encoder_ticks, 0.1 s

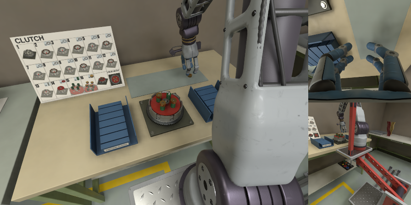R joints 16 29 106 -18 46 6, 787 -203 957, -4 -21 -98, 98 -18 0, 34, tips 19 -25 147, 18 25 147, -18 25 146, -18 -25 146. Torso joints 406. Base. Head -19 49. Camera 287 165 1374, 62 -21 -76, -32 -95 0
2232,2377,3250,1848,2568,2121,34,19,-25,147,18,25,147,-18,25,146,-18,-25,146,406,0,0,2048,1832,2607

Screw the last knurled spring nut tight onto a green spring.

2265,2427,3208,1845,2516,1943,34,19,-25,146,18,25,146,-18,25,146,-18,-25,146,406,0,0,2048,1832,2607
